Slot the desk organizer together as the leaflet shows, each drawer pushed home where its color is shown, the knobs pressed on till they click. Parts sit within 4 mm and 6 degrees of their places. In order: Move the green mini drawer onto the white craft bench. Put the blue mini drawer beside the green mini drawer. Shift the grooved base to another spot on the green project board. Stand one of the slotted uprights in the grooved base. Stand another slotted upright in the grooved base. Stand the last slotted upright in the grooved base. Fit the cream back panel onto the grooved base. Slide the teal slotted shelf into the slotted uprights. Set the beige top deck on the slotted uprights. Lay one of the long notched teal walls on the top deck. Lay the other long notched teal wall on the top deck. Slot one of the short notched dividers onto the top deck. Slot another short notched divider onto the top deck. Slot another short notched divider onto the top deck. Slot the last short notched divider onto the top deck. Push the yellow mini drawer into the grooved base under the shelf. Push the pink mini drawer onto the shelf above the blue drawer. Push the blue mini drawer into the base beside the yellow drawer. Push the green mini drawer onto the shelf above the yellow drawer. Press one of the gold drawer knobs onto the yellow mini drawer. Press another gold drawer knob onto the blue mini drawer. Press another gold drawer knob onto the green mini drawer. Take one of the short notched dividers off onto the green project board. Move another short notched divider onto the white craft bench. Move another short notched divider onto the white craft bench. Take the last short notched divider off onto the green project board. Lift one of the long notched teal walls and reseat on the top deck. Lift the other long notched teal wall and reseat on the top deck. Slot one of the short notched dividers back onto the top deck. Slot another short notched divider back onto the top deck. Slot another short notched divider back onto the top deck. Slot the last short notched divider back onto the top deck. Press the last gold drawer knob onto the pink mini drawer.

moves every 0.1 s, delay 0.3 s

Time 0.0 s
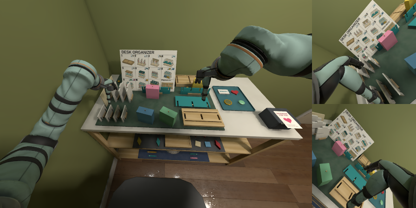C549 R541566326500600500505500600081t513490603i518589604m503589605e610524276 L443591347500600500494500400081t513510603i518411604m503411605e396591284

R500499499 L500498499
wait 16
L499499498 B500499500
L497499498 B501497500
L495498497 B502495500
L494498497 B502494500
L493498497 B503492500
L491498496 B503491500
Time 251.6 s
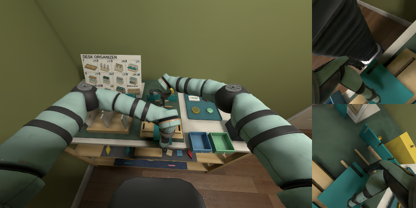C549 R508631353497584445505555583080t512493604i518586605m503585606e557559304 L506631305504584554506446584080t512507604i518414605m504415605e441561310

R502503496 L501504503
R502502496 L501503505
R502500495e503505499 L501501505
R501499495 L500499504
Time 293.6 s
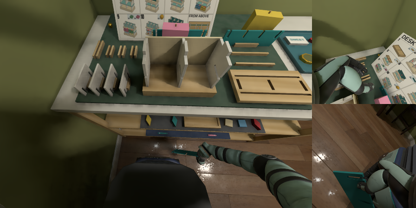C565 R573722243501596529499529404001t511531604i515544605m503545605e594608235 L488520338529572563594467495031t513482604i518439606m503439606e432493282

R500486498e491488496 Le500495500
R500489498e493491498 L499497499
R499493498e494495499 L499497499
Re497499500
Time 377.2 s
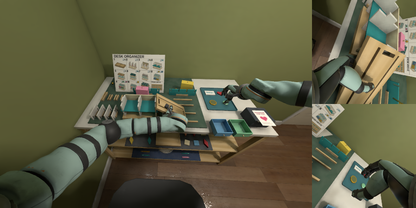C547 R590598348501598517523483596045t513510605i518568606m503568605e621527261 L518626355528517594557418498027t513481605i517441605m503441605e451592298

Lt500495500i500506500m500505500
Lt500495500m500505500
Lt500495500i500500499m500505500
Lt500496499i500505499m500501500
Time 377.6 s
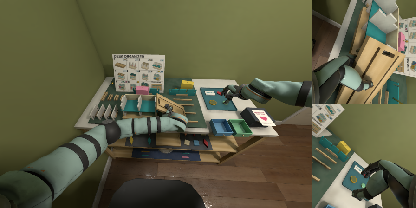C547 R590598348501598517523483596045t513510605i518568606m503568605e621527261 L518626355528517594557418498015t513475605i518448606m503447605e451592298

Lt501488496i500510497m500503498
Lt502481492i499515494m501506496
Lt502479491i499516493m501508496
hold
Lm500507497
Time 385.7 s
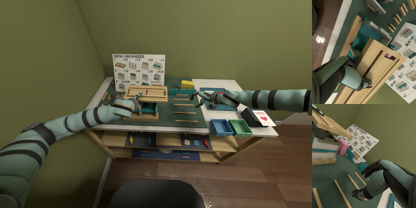C547 R556617358465593514467474591045t513510605i518568606m503568605e613541279 L477602360534494594496400495009t512472604i516451605m504450605e397584291

R486506504501493503500 L485501501
R487506503501493503500 L489503500
R486505503501493503500 L493504499
R487505502501493503500 L497505499
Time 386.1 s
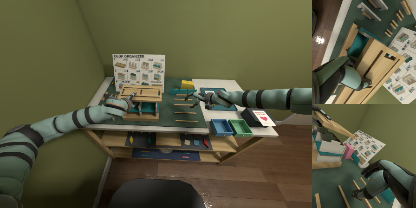C547 R550620361459591511458471586045t513510605i518568606m503568605e608544284 L469602361534494594496400495009t512472604i516451605m504450605e391581287

R488505502501494503500 L499506499
R488505502501494503500 L500506499
R488504502501494502500 L500506499
R490503501501495502500 L499505499
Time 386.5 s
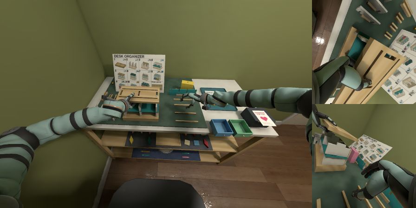C547 R544623362454589507450468580045t513510605i518568606m503568605e603547289 L466605361534494594496400495009t512472604i516451605m504450605e389581285

R492502501501496502500 L499503498
R495501500 L500501498
R497500500500499500500 L500500499
R499499500500499500500
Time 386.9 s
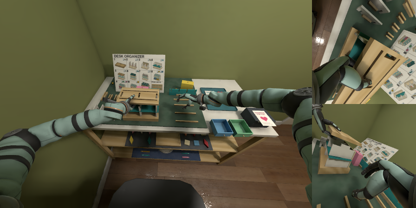C547 R539625363451587504444465575045t513510605i518568606m503568605e598551293 L466608361534494594496400495009t512472604i516451605m504450605e389583285

hold
hold
R500498498 L501498499
hold
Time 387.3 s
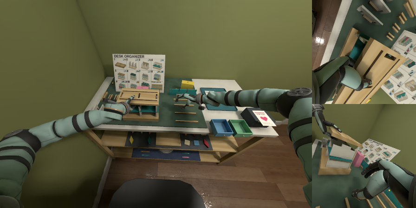C547 R538626364450587503443465574045t513510605i518568606m503568605e596552294 L466609361534494594496400495009t512472604i516451605m504450605e389584284

L500499499
L500500499
L500501499
L500502499
L501503498
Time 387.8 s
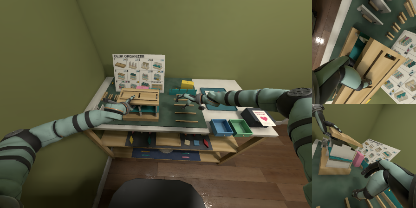C547 R538626364450587503443465574045t513510605i518568606m503568605e596552294 L466609361534494594496400495009t512472604i516451605m504450605e389584284

L501502498499500500500
L500501499
L500501499
hold
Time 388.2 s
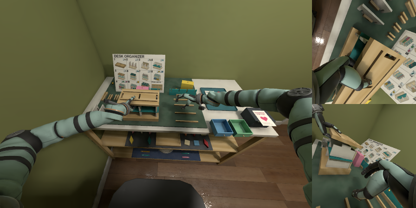C547 R538626364450587503443465574045t513510605i518568606m503568605e596552294 L466611361534494594496400495009t512472604i516451605m504450605e390585284

hold
hold
hold
hold
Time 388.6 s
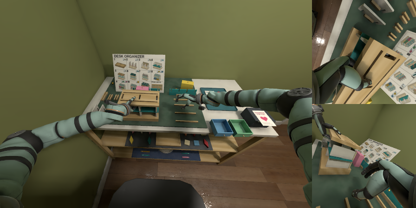C547 R538626364450587503443465574045t513510605i518568606m503568605e596552294 L466612361534495594496400496009t512472604i516451605m504450605e390585284

L501498499
hold
hold
hold
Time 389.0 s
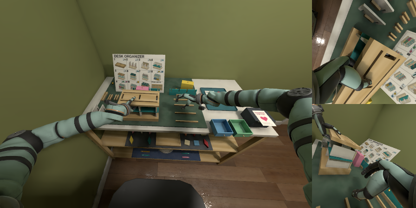C547 R538626364450587503443465574045t513510605i518568606m503568605e596552294 L466612361534495594496400496009t512472604i516451605m504450605e390585284

hold
L500498499
L499499499500499500500
hold
L500499499
L501500499
hold
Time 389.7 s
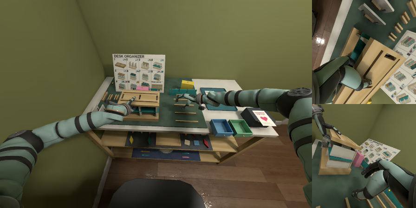C547 R538626364450587503443465574045t513510605i518568606m503568605e596552294 L466612362533495594496400496009t512472604i516451605m504450605e390585284

L500499498
L499500498
L499500499
L500500499
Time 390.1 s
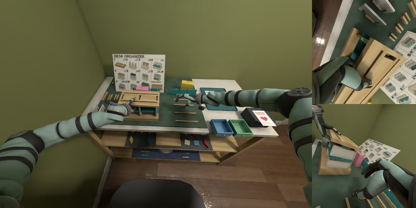C547 R538626364450587503443465574045t513510605i518568606m503568605e596552294 L467613362533496594497400497009t512472604i516451605m504450605e391586284

L500500499
L500500499
L500500498
L500500498
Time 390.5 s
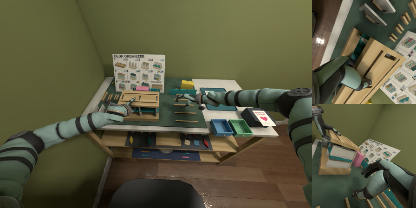C547 R538626364450587503443465574045t513510605i518568606m503568605e596552294 L466614361533496594496400496009t513472604i516451605m504450605e391586284

hold
hold
hold
L500499499501500499500
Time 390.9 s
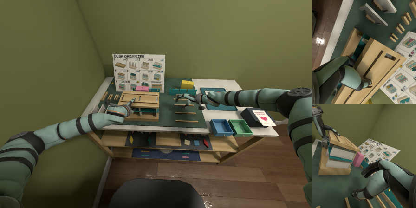C547 R538626364450587503443465574045t513510605i518568606m503568605e596552294 L466615361533496594496400497009t512472604i516451605m504450605e391586284

L500500500
L500500500500500498500
L500500499t505479491i501514495m500507497
L500501499500500498500
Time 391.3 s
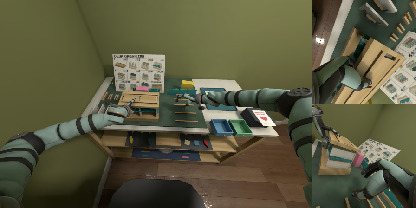C547 R538626364450587503443465574045t513510605i518568606m503568605e596552294 L466615361533495594496400496009t512472604i516451605m504450605e391587283

L500501499
L500500499500500499500i498512495
L500500499
L500500499
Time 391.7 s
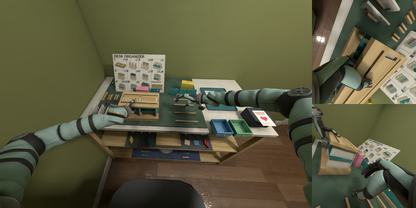C547 R538626364450587503443465574045t513510605i518568606m503568605e596552294 L466616362533494594493400496009t514472604i520451606m504449605e391587283

L500500499
L500501499
hold
L499501499
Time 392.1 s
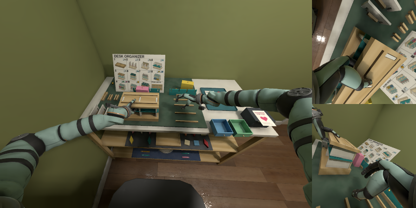C547 R538626364450587503443465574045t513510605i518568606m503568605e596552294 L466617362533494594493400497009t514472604i519451605m503450605e391588283

L499502499
L500498499
Li499510496m500505498
hold
hold
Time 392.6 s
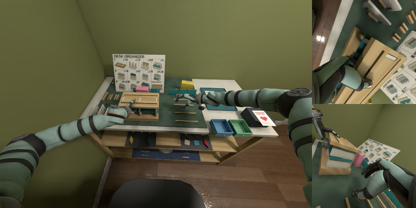C547 R538626364450587503443465574045t513510605i518568606m503568605e596553294 L466617362533494594493400496009t513473604i518452605m503451604e391588283

hold
hold
L499499499t503482493i499509497m500505498
Lt501493498i500503499m500502499
Lt500501500i500499500m500499500
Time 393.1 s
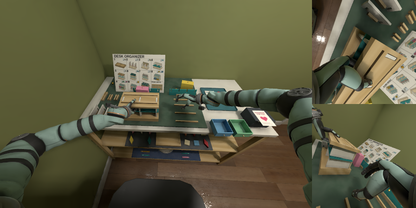C547 R538626364450587503443465574045t513510605i518568606m503568605e596552294 L466617362533494594493400497009t514472604i519452605m503450605e391588283

Lt500501500i500499500m500499500
L500498499t500501500i500498500m500498500
Lt500501500i500498500m500497500
Lt500504500i500494500m500495500
Lt500507500i500492500m500493500
Lt500505500i499493500
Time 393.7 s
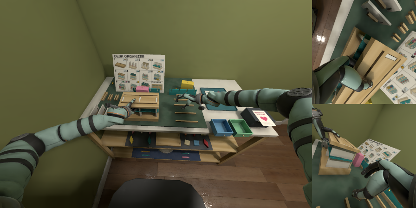C547 R538626364450587503443465574045t513510605i518568606m503568605e596552294 L466617362533494594493400497014t513475604i519449605m503448605e391588283

hold
hold
hold
hold
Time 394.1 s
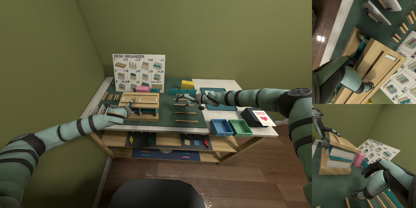C547 R538626364450587503443465574045t513510605i518568606m503568605e596552294 L466617362533494594493400497026t513481604i518442605m503441605e391588283

hold
R499498499500501499500 L500499497
R499497499500502499500 L500499495
R499495500499504498500 L499498492
R498494501498505497500 L498497490
R498494501498506496500 L498498488
R498493502498508495500 L499499485
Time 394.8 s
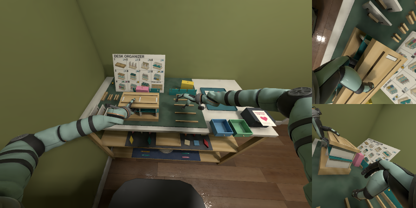C547 R538626364451587503444465575045t513510605i518568606m503568605e597552294 L466617361533494594493400497027t513481604i518441605m503441605e390588282

R497491503498509494500 L499498483
R497491503497510493500 L498498481
R496491504497511493500 L498497478
R496490504497511493500t500502500i500498500m500498500 L499496476
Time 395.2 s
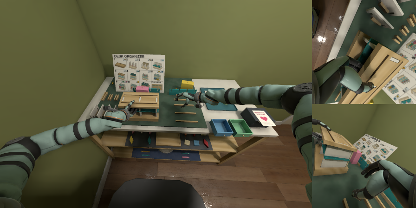C547 R537624365456590505450471582045t513510605i518568606m503568605e596548294 L465617356533494594493400497027t513481604i518441605m503441605e388589280

R496489504497512492500t500503500m500499500 L500494478499500500500
R496489503497512492500t500509499i500494499m500497499 L501491482498500500500
R496489503496512492500t500504500i500495500m500495500 L503486487496500500500
R497489504496513492500t500504500i500495500 L504482492495500500500
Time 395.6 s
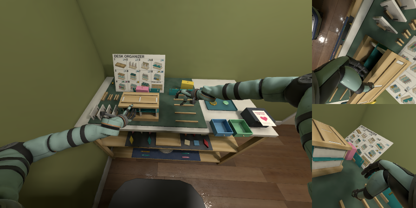C547 R536621368467594507461480590044t513511605i518567606m503568605e593541295 L465616347533494594493400497027t513481604i518441605m503441605e385589275

R496489505497513491500t500504500i500496500m500496500 L505479496495500500500
R496489505497512491500i500496500m500495500 L505477499495500500500t500499500i500501500
R496489505496512492500t500504499m500499499e472487505 L505475503495500500500
R496489504496513492500t500501500i500499500m500499500e479494504 L506474505496500500500
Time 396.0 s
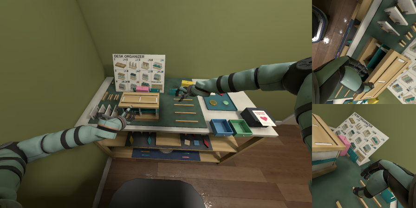C547 R535616370479598506477489597033t513516605i518562605m503563605e585532298 L465611341533500595493400502028t513481604i518441605m503441605e384587276

R497491503497511492500t500503499i500497499m500499500e484498504 L506476504496500501500m500501500e507488515
R498492502498509494500t500509498i500493498m500497499e487502504 L505479504496500501500
R498494502498507496500t500499500i501500500m500501500e490503503 L504484504497500500500
R498495501499504497500t500503500i500499500m500499500 L502489502
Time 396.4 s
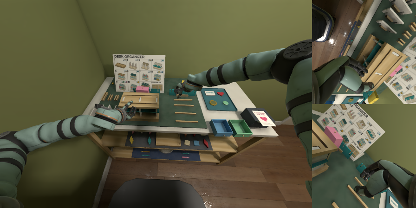C547 R534613373492600503496496600026t513521604i518558605m503560605e575526300 L468602342533506594493401509026t513480604i518442605m503441605e386581282

R499497499500502498500t500495501i500504501m500500501 L501494500
hold
hold
R501499499
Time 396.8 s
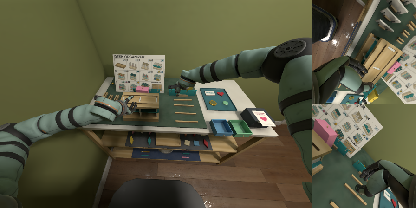C547 R533611374499600500506500600020t513524603i518555605m503559604e570526301 L469596344532511594494401514026t513480604i518442605m503442605e387577286

hold
hold
R501499499 L501499499
R502499499
R502499499 L501499499
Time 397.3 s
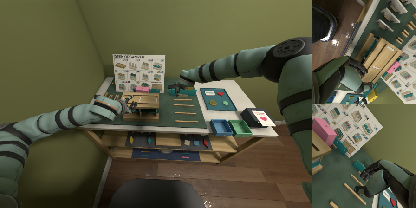C547 R533611374500600500507500600025t513521604i518558605m503558605e570526301 L469595344532511594494401514026t513480604i518442605m503442605e387576287

hold
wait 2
B507499500
B519497500
B531495499
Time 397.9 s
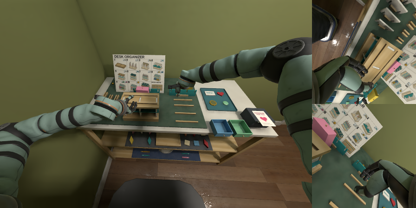C547 R533611374500600500507500600025t513521604i518558605m503558605e570526301 L469595344532511594494401514026t513480604i518442605m503442605e388577287

B542494499
B550493499
B552492499
B550492500
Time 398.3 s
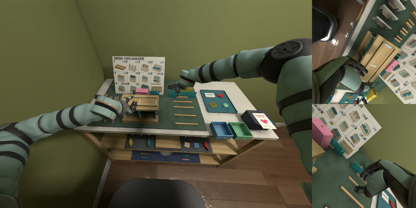C547 R534610376500600501507499600025t513521604i518558605m503558605e570527305 L470595345532510594493401513026t513480604i518442605m503442605e389577290

B544494500
B534495499
B520497499
B508499500
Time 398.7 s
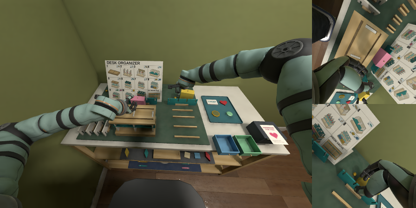C548 R533612374500600500507500600025t513521604i518558605m503558605e570526300 L469596344532511594494401514026t513480604i518442605m503442605e387576285

hold
hold
hold
hold
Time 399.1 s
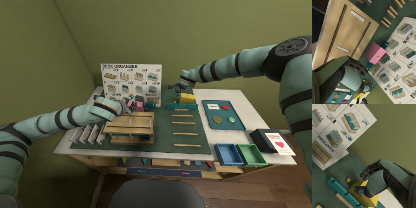C548 R533611373500600500507500600025t513521604i518558605m503558605e570525299 L469596343532511594494401514026t513480604i518442605m503442605e387576284

hold
hold
hold
hold
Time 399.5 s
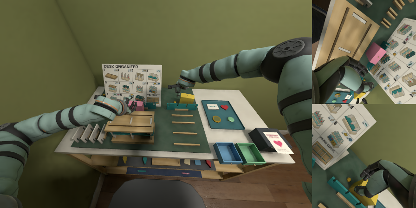C547 R533611375500600501507499600025t513521604i518558605m503558605e570526302 L469595344532511594494401513026t513480604i518442605m503442605e388577287

hold
hold
L501498502500499498500
L501497506501496493500e500498501
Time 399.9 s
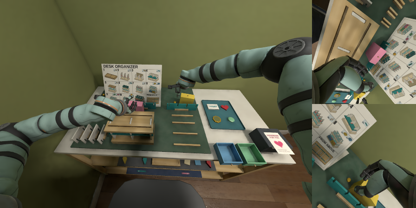C547 R533611374500600501507499600025t513521604i518558605m503558605e570526301 L469595344532511594494401513026t513480604i518442605m503442605e388576287

L500495510502493488500e499495501
L500492515502490483500e498493501
L500490520502488477500e498491502
L500487524503488472500e497490501
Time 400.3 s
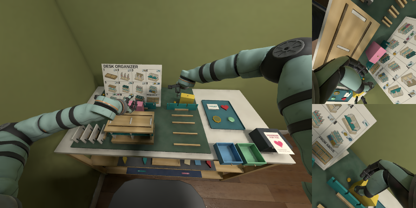C547 R533611374500600500507500600025t513521604i518558605m503558605e570526301 L469595345530509595488402513026t513480604i518442605m503442605e387576287

L499485527503490468500e496488501
L500483528502493465500e495486500
L500482526501497463500e495485500
L501482522499502463500e494483500
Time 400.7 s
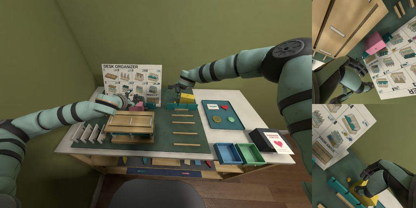C547 R533611374500600501507499600025t513521604i518558605m503558605e570526302 L469592353517500599460409507026t513480604i518442605m503442605e387573288

L501485517495508466500e494483499
L500489512490513470500e494482498
L497496505484516475500e495481498
L492506497477517481500e495482497
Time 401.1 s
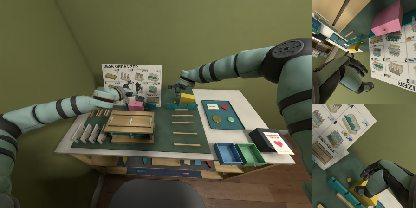C547 R533611374500600500507500600025t513521604i518558605m503558605e570526301 L469584367506494600415448502026t513480604i518442605m503442605e384566288

L484514491470517488500e495483497
L476521486465515495500e496483497
L466527482460510502500e497484497
L457527479457504507500e497484497
